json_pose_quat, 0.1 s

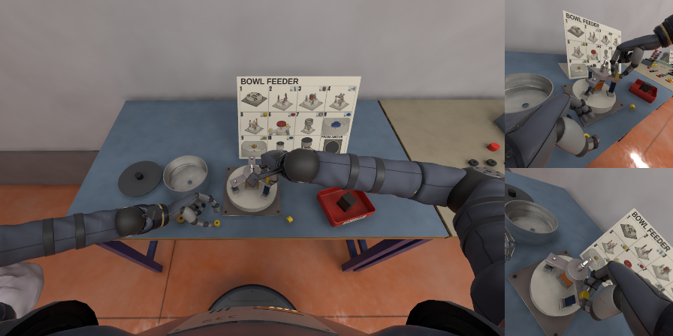R 473 -52 125, 0 0 -100, 94 34 0, 9, tips 15 33 124, 24 58 125, 6 56 125, -10 43 56, -22 42 51. L 373 119 68, -20 -74 -64, -97 26 0, 31, tips 15 -24 124, 24 -70 126, 7 -70 126, -10 -40 66, -21 -39 60. Base. Head 0 55. Camera 122 0 678, 57 0 -82, 0 -100 0
{"right": {"position": [0.473, -0.052, 0.125], "rotation": [0.000, -0.574, -0.819, -0.002], "gripper": 0.009, "thumb": [0.015, 0.033, 0.124], "index": [0.024, 0.058, 0.125], "middle": [0.006, 0.056, 0.125], "ring": [-0.010, 0.043, 0.056], "little": [-0.022, 0.042, 0.051]}, "left": {"position": [0.373, 0.119, 0.068], "rotation": [0.335, 0.554, -0.718, 0.256], "gripper": 0.031, "thumb": [0.015, -0.024, 0.124], "index": [0.024, -0.070, 0.126], "middle": [0.007, -0.070, 0.126], "ring": [-0.010, -0.040, 0.066], "little": [-0.021, -0.039, 0.060]}, "base": [0.000, 0.000, 0.000], "head": [-0.001, 0.959]}

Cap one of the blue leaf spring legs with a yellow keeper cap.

{"right": {"rotation": [0.001, -0.574, -0.819, -0.001], "gripper": 0.010, "thumb": [0.015, 0.031, 0.124], "index": [0.024, 0.059, 0.125], "middle": [0.006, 0.057, 0.125], "little": [-0.021, 0.042, 0.052]}, "left": {"middle": [0.007, -0.071, 0.126]}}
